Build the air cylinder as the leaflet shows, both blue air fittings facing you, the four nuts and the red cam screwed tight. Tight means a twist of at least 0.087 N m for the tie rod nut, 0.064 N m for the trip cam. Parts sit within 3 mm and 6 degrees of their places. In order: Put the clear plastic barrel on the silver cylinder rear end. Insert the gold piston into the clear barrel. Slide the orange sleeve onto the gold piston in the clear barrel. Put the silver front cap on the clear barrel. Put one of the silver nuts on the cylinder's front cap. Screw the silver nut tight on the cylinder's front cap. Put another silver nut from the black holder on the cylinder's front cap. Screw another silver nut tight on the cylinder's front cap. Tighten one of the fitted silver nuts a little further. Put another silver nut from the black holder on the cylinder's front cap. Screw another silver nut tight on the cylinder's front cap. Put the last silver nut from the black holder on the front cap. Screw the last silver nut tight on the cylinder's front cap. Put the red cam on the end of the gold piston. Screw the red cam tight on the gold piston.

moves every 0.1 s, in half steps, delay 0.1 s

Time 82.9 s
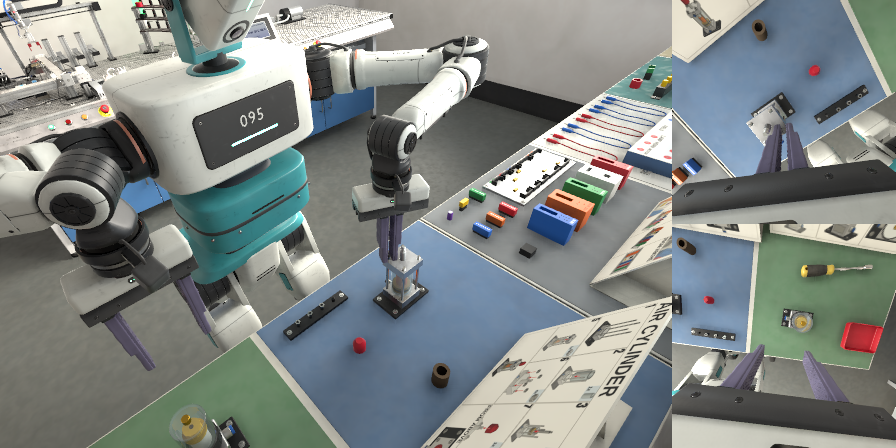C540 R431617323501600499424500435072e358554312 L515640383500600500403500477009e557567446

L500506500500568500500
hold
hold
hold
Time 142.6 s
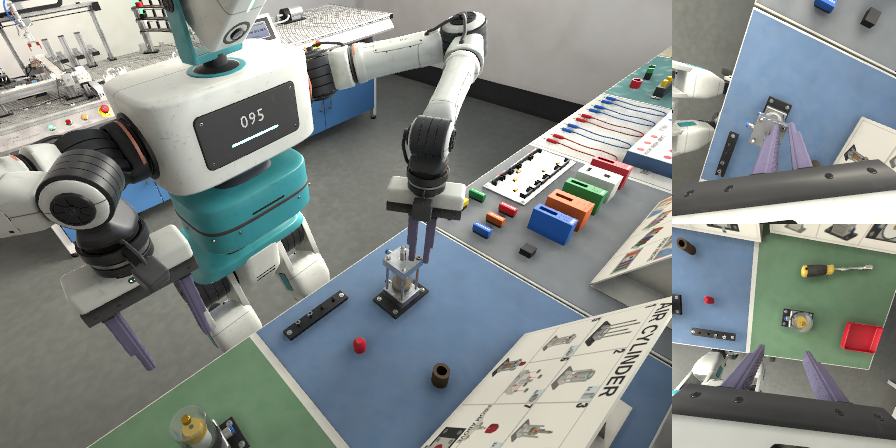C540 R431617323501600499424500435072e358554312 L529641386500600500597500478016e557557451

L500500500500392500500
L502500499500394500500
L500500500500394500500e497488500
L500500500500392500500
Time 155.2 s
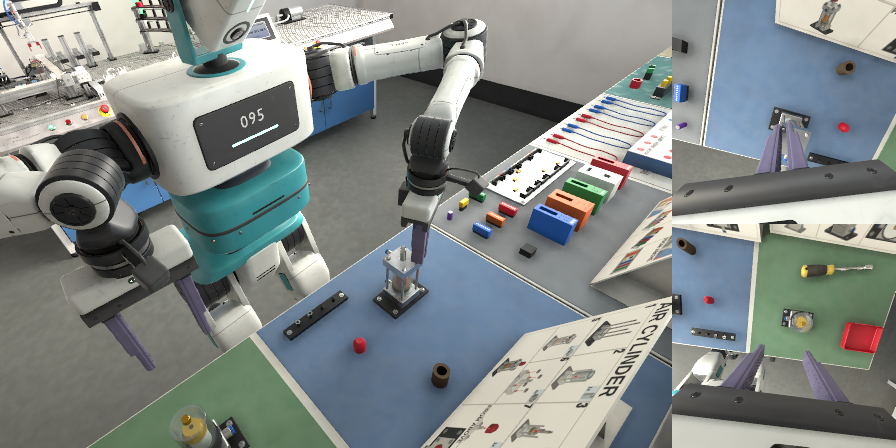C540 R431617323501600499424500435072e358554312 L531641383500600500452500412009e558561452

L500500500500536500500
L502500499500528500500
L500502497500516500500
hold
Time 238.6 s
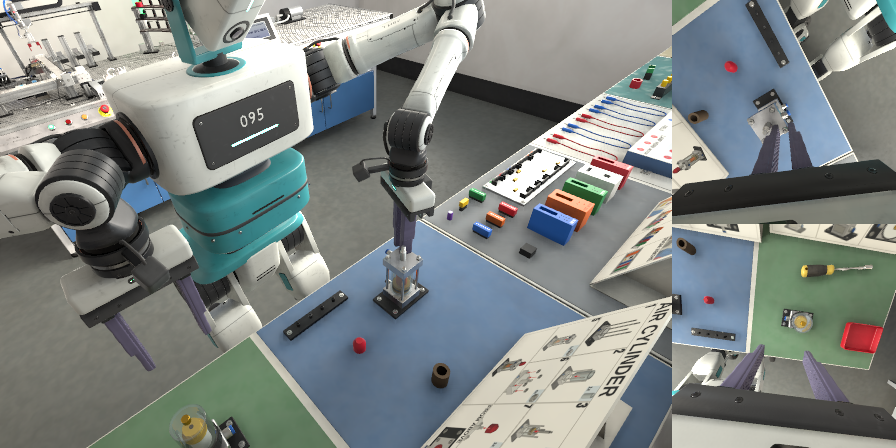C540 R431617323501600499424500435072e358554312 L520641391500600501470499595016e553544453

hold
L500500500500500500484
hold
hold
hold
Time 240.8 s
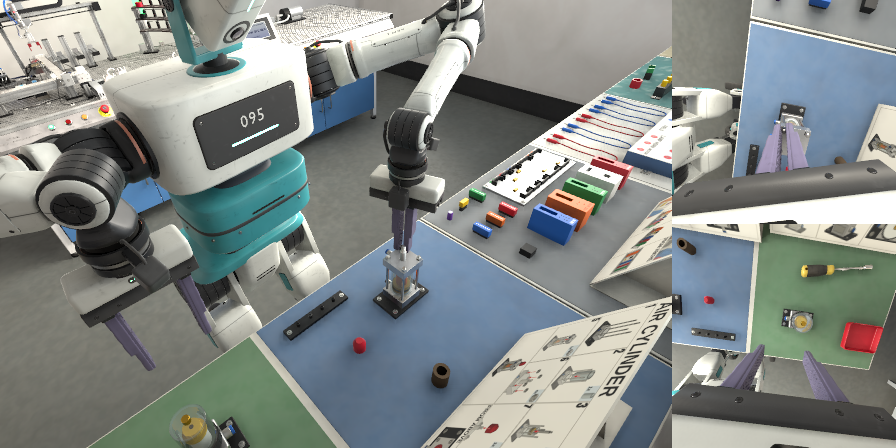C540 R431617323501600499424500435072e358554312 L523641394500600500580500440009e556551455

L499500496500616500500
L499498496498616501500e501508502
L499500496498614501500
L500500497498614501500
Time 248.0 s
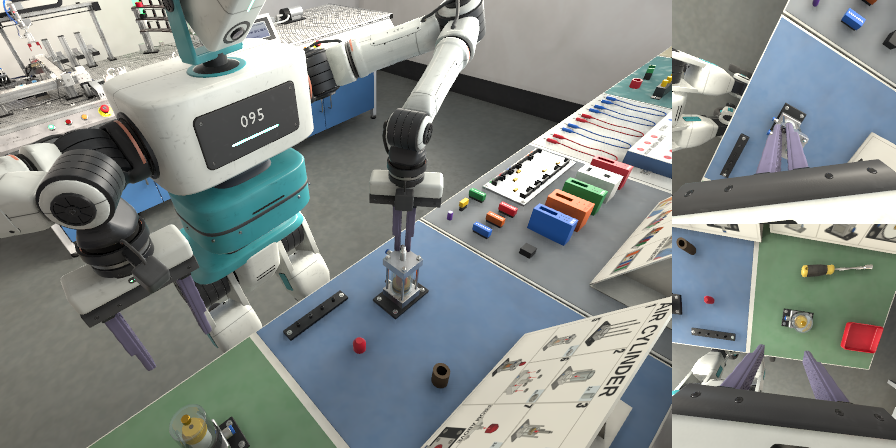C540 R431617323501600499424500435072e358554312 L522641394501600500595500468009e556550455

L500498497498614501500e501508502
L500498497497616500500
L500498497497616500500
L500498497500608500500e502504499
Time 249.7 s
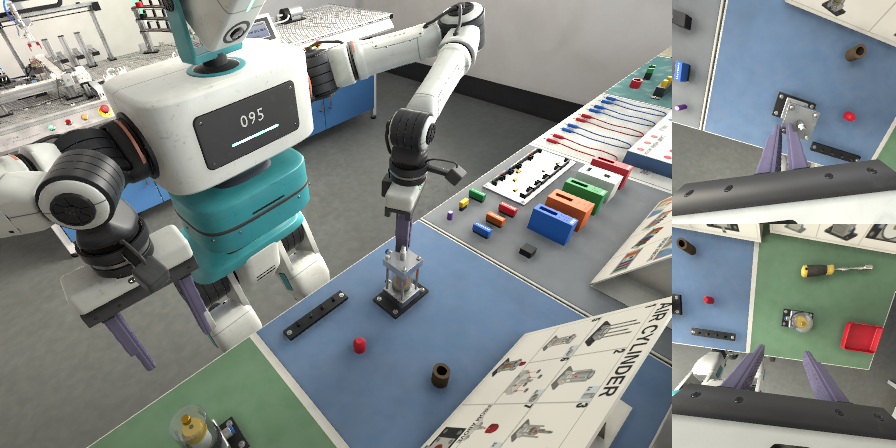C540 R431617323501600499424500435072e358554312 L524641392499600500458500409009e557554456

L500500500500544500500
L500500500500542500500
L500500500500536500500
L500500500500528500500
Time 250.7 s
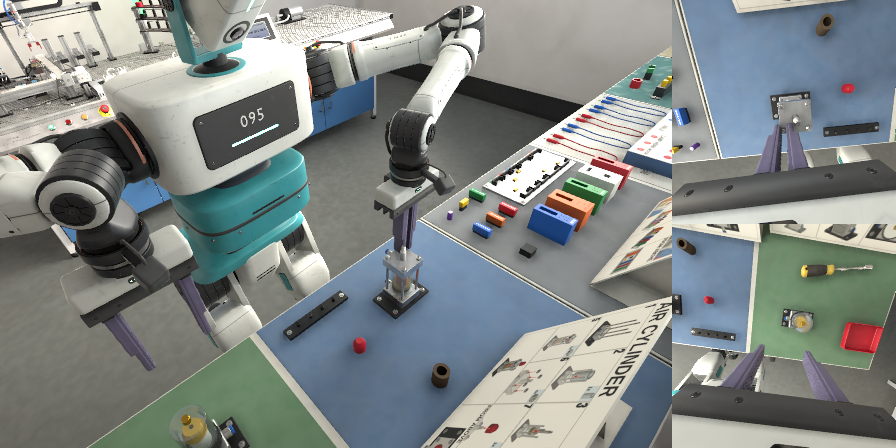C540 R431617323501600499424500435072e358554312 L524641391499600501425500433010e557556456

hold
hold
hold
L500498500
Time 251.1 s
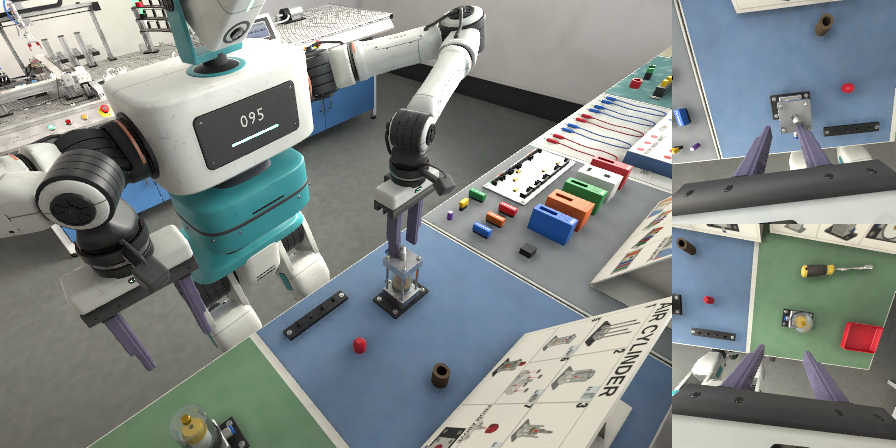C540 R431617323501600499424500435072e358554312 L524641391499600501425500434046e557556456

L501484502
L501464502
L497448500500496500500
L491442495500492500500
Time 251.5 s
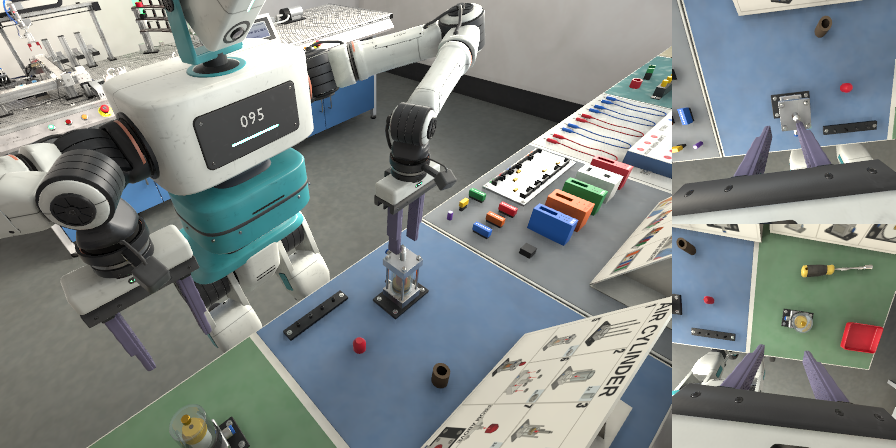C540 R431617323501600499424500435072e358554312 L524637391499600501425500434046e557554457

L480460478500480500500e490472475
L470486460500466500500e487474449
L460498437500448500500e480478424
L449498420500434500500e471480406
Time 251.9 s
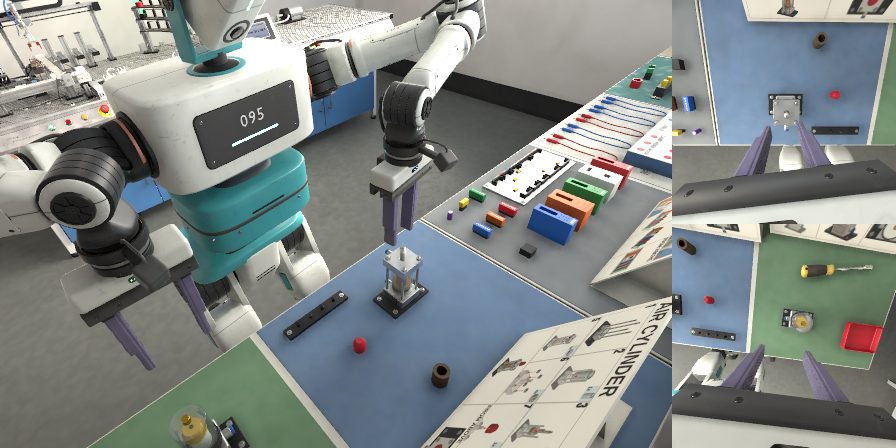C540 R431617323501600499424500435072e358554312 L520629387499600500436500423046e555549452

L438500406500422500500e461482393
L433504400498414501500e449484392
L441520407498420501500
L452540421497430500500
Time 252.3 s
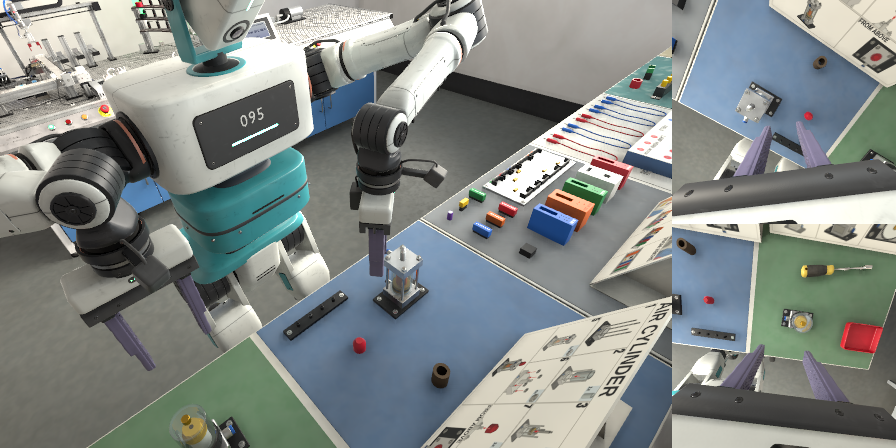C540 R431617323501600499424500435072e358554312 L507629368499600501489501401046e546544429

L464572442497446500500
L474598462498464501500
L490608478498480501500
L503604490497490500500
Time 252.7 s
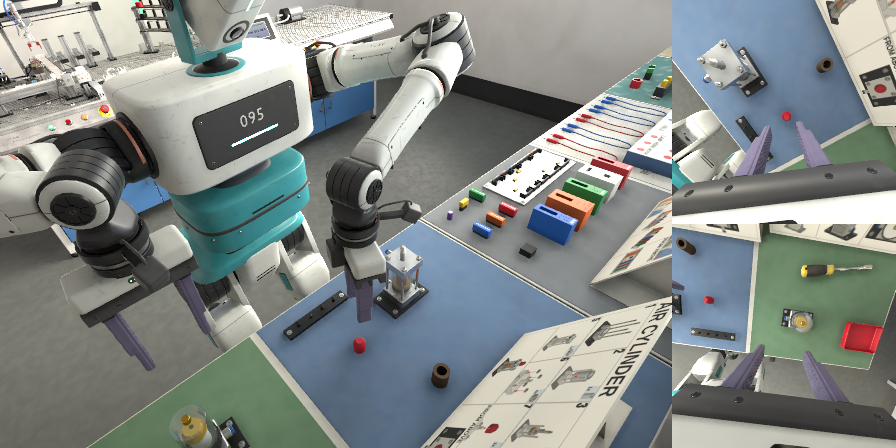C540 R431617323501600499424500435072e358554312 L498643356499600501530501405046e537551412

L504578499e497534487
L500548503
L498522501
L498508501
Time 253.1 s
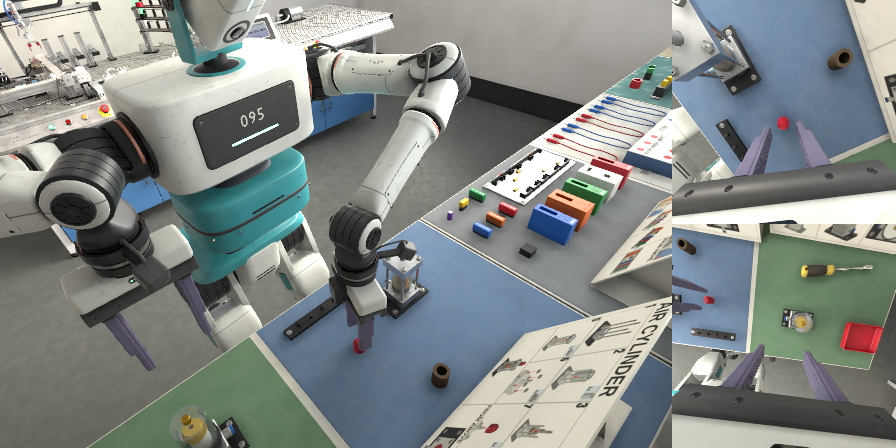C540 R431617323501600499424500435072e358554312 L498660354499600500535500406046e536560408

L500502500
hold
hold
L500508500
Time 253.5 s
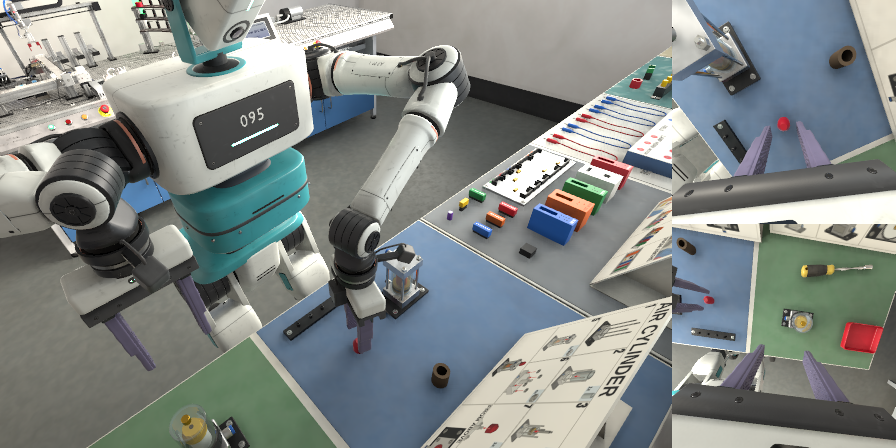C540 R431617323501600499424500435072e358554312 L498662355499600500534500406046e536560408

L500518500
L500528500
L500536500
L498532501
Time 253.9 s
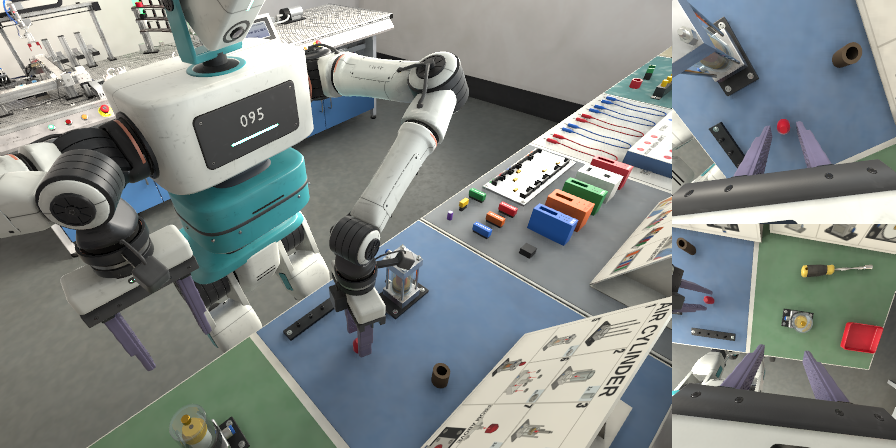C540 R431617323501600499424500435072e358554312 L498666355499600500534500406046e536562407

L500522503
hold
hold
hold
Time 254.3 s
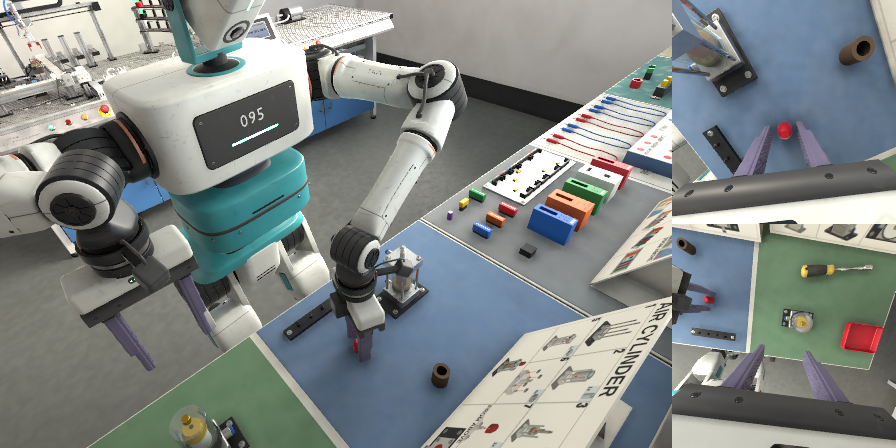C540 R431617323501600499424500435072e358554312 L498670355499600500534500406046e535566406

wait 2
L500500500500500500460
L500500500500500500460
L500500500500500500460
hold
L500500500500500500460
L500500500500500500475
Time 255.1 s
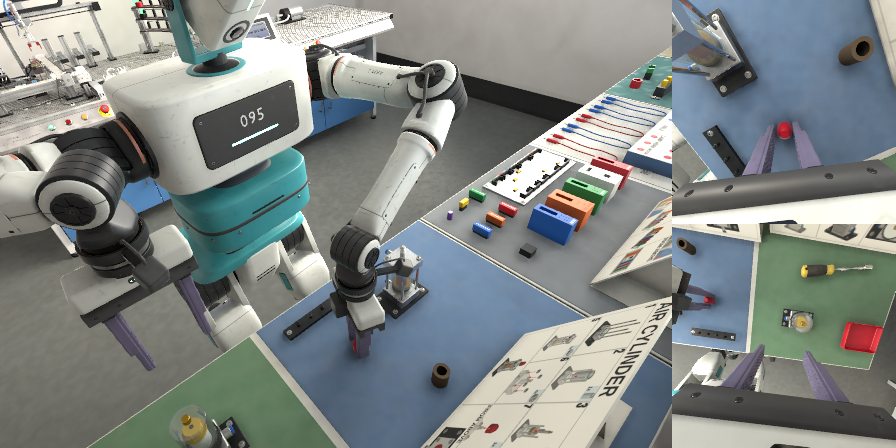C540 R431617323501600499424500435072e358554312 L498670355499600500534500406025e535566406

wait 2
L500494500
L500482500500498500500
L502464499500490500500
L500448500500480500500
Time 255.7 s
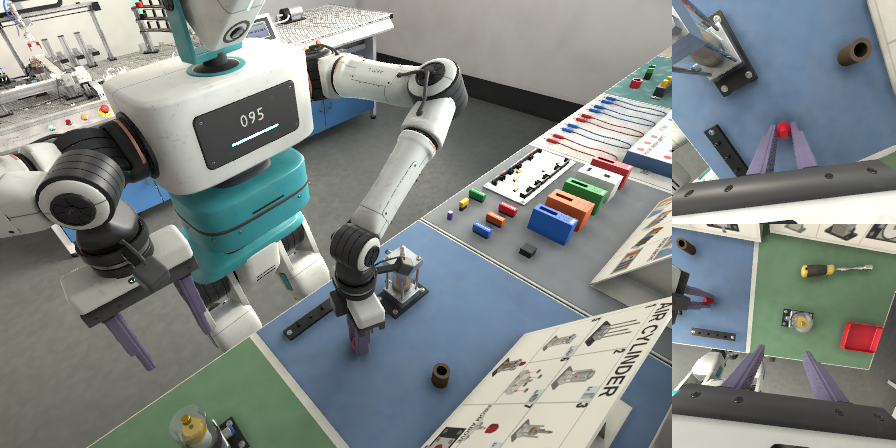C540 R431617323501600499424500435072e358554312 L498669355499600499535500406025e536564407

L500432497500466500500
L500416497501454502500
L500400497501446502500
L501388502502440499500e493428523
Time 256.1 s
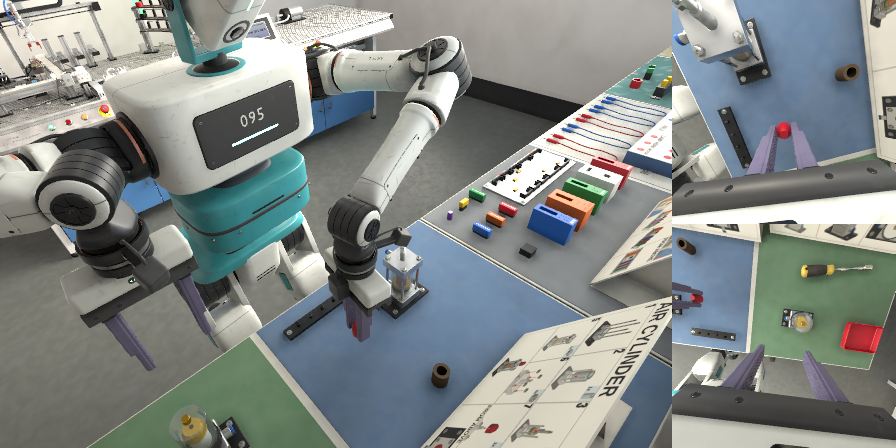C540 R431617323501600499424500435072e358554312 L498654355499600499557500418025e536556410

L502386509502432499500e490422529
L508392514500422500500e492428535
L515412519501414502500e496438539
L520444528501408502500
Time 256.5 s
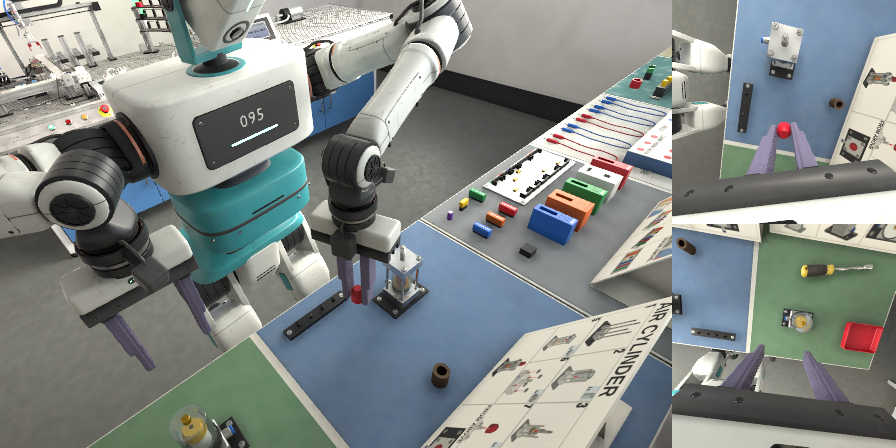C540 R431617323501600499424500435072e358554312 L498629357500600498590499457025e535539416

L527472534502406499500
L533490538502406499500
L534500539501406502500
L532500541500406500500e500468541
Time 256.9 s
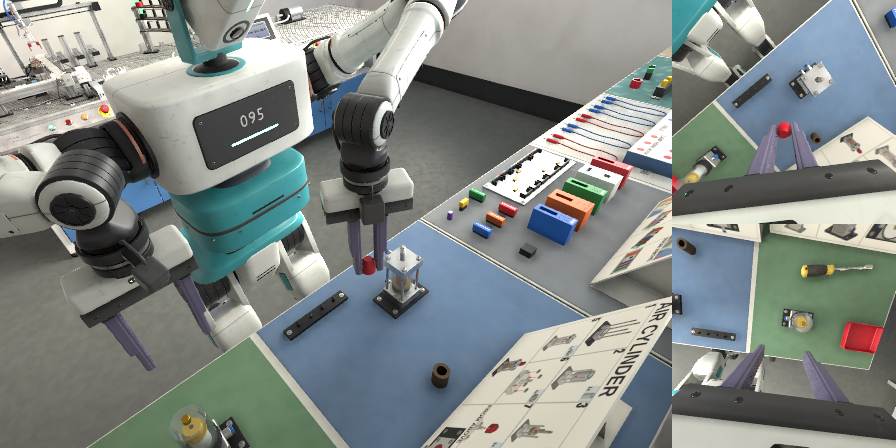C540 R431617323501600499424500435072e358554312 L502621364501600499596500527025e536530425

L532500541502406499500e493464539
L533500538502406499500
L533500538500408500500
L533502538500408500500
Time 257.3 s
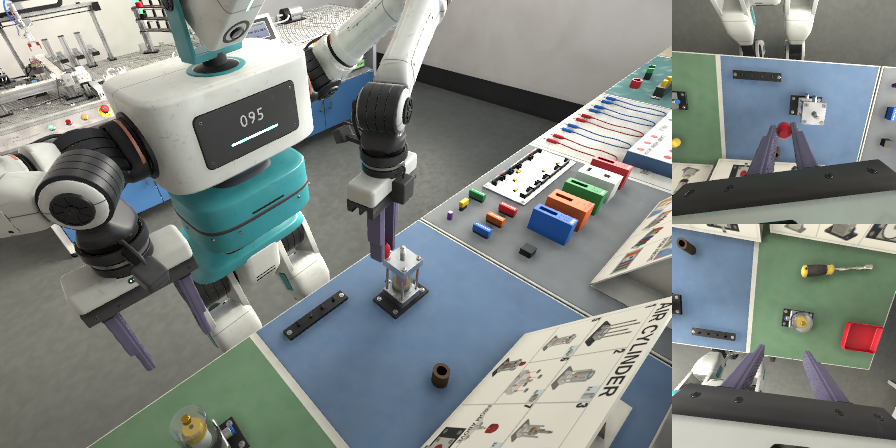C540 R431617323501600499424500435072e358554312 L508621371501600500554500584025e535523434

L533502538500408500500e510494538
L533500538502412499500e528512542
L529500536503422500500e531520539
L522502528501436502500e519510531
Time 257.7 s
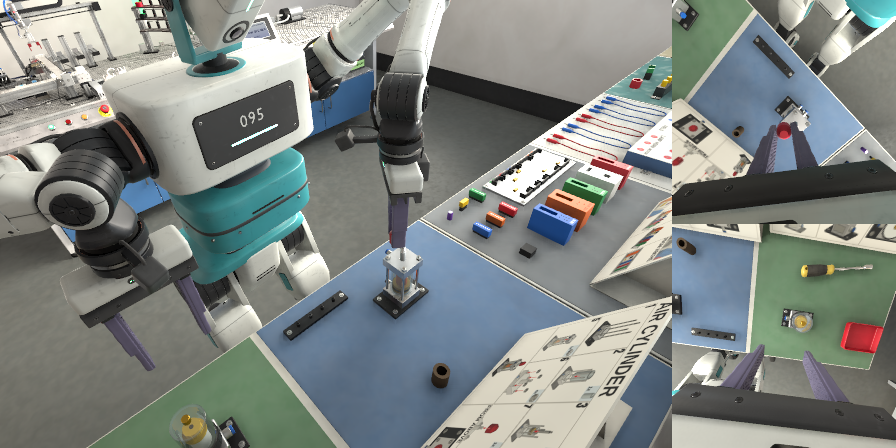C540 R431617323501600499424500435072e358554312 L516621378501600500488500599025e538522444

L516502520502452499500e503498520
L510500513502470499500
L505498506500484500500
L502498503500494500500
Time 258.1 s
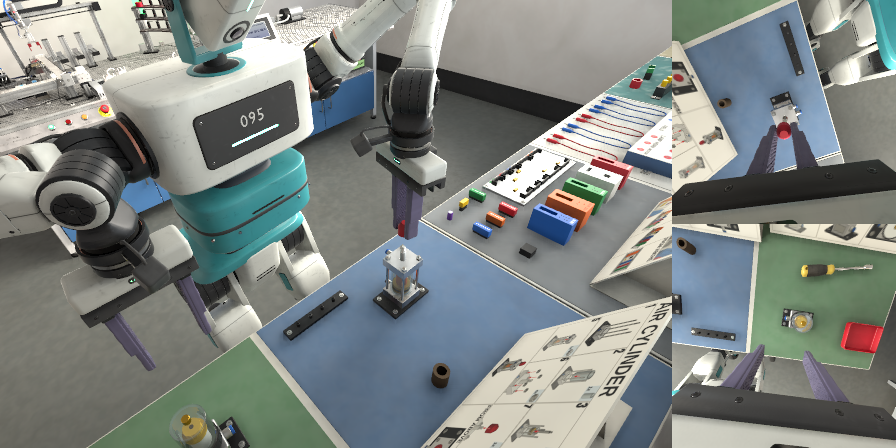C540 R431617323501600499424500435072e358554312 L520622382500600501452500588025e540523449

hold
hold
hold
hold
L501504502500496500500
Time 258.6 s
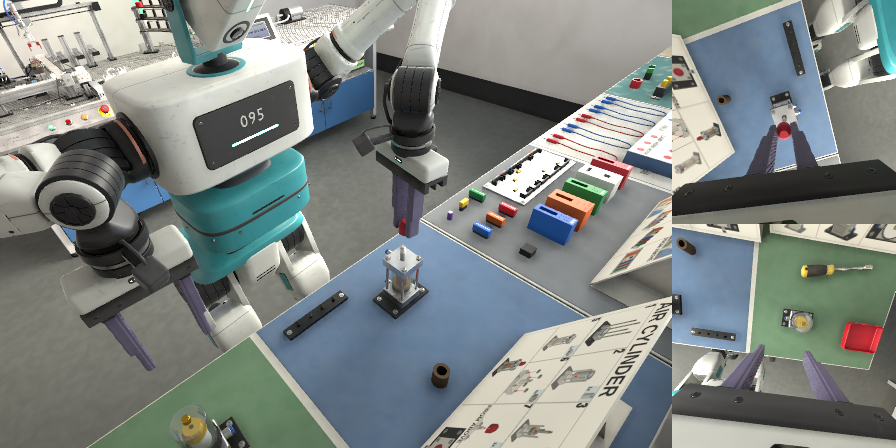C540 R431617323501600499424500435072e358554312 L520621383500600501450500587025e540523449

L501510502500492500500
L501518502500486500500
L500524503500480500500
L498526501500476500500
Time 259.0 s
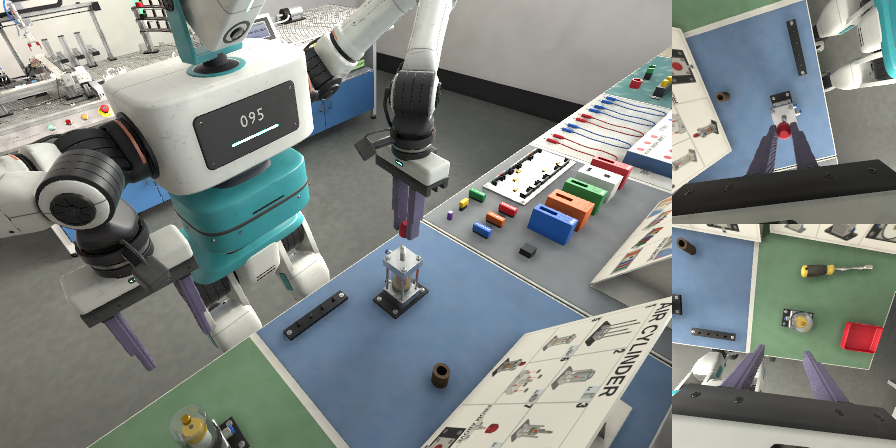C540 R431617323501600499424500435072e358554312 L521623383500600501444500583025e540523449

L500526500500478500500
L500520500500484500500
L500512503499490498500
hold
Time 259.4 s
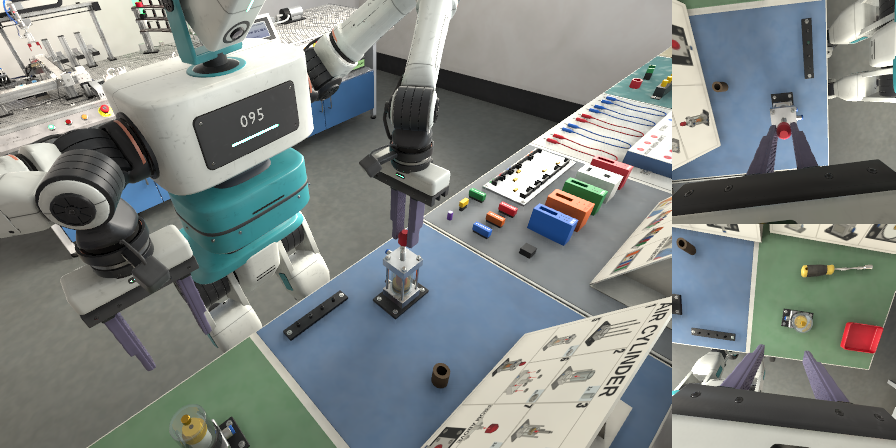C540 R431617323501600499424500435072e358554312 L521629383500600501432499573025e539523446

L500500500500498500500
hold
hold
hold
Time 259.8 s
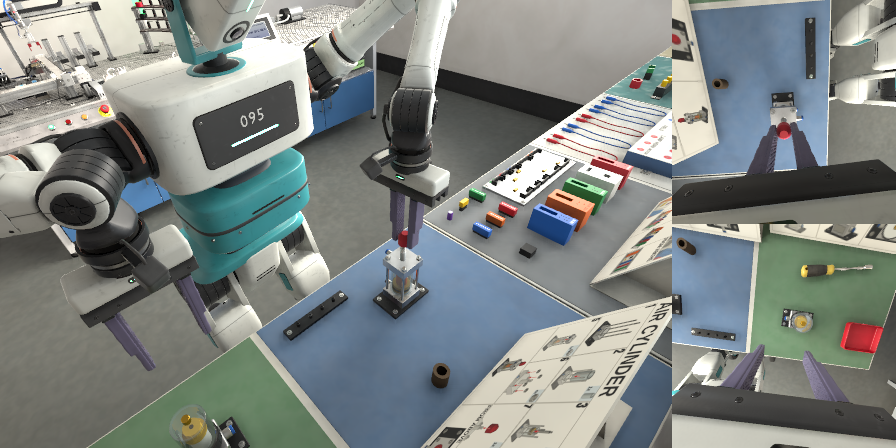C540 R431617323501600499424500435072e358554312 L521629383501600501430500572025e539523446

hold
L500502500
L499504498
L500506500
hold
L500502500
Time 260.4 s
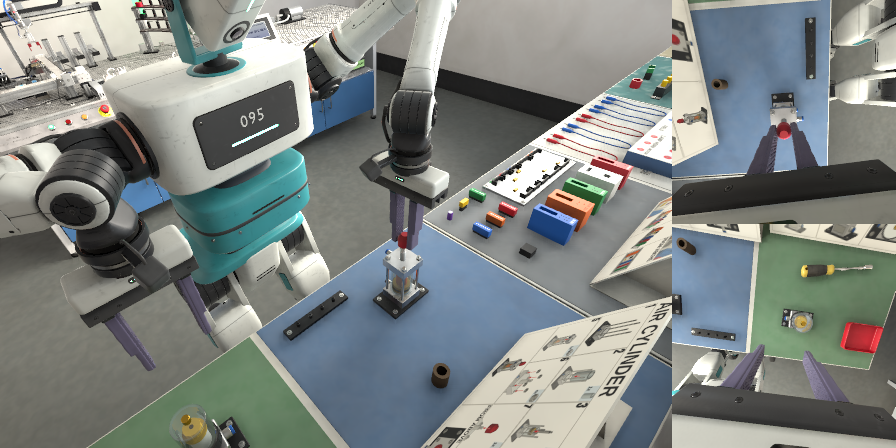C540 R431617323501600499424500435072e358554312 L521630383501600501430500572025e539523445

L498502501
L500502500
L502502499
hold
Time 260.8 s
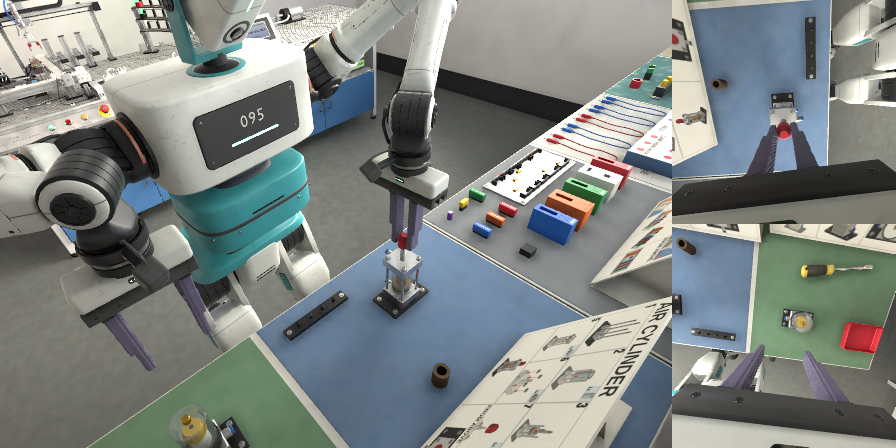C540 R431617323501600499424500435072e358554312 L521631383501600501430500572025e539523445

L501502502
L498502501
L496504501
L497504500
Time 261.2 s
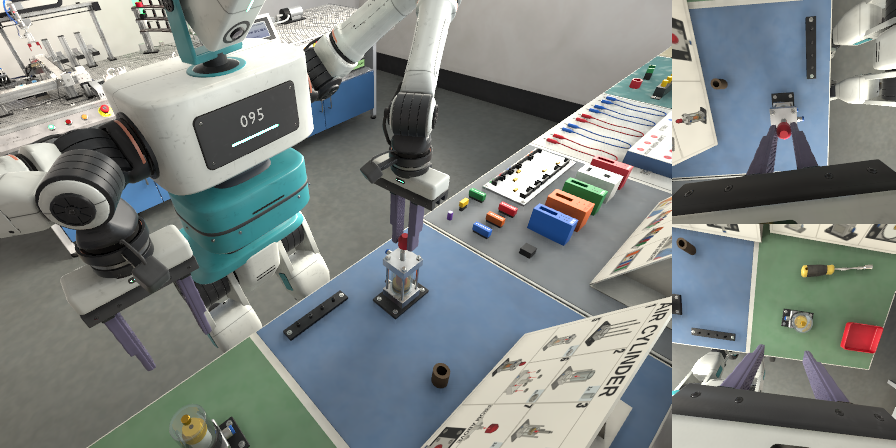C540 R431617323501600499424500435072e358554312 L521631383501600501430500572025e539523445

L500506497
L502508499
L502512499
L500514497
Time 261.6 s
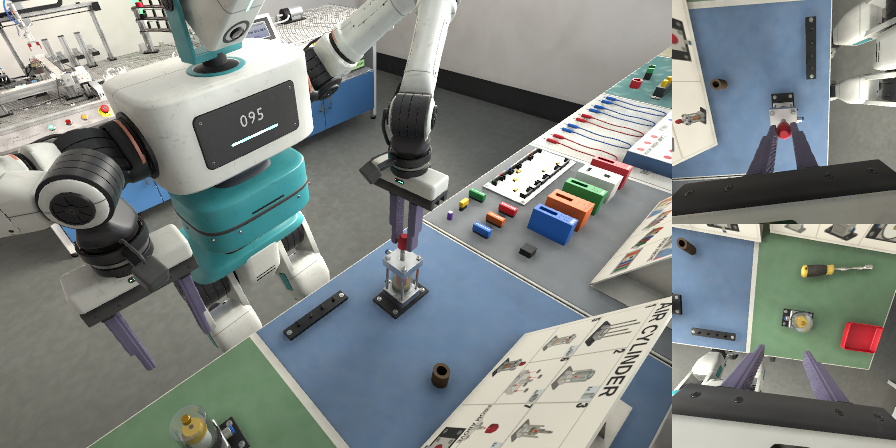C540 R431617324501600499424500435072e358554312 L520631383501600501430500572025e539523444

L502500499
hold
hold
hold
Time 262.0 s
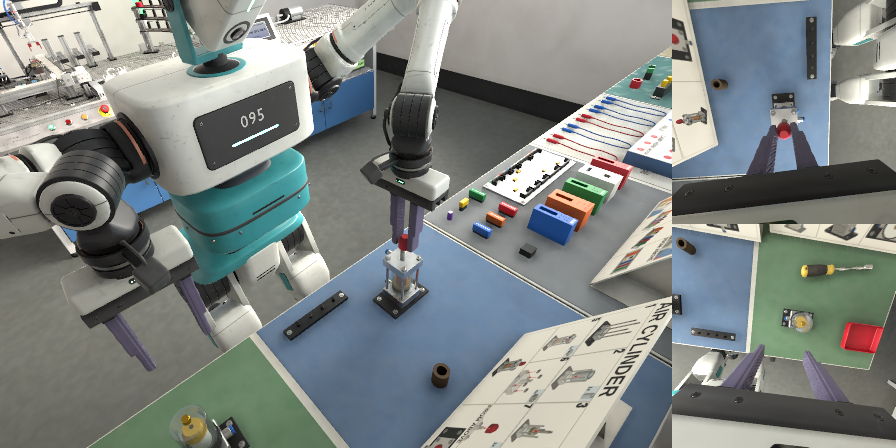C540 R431617323501600499424500435072e358554312 L521631383501600501430500572025e539524445

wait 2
L500498500
L500494500
L500492500
L500492500
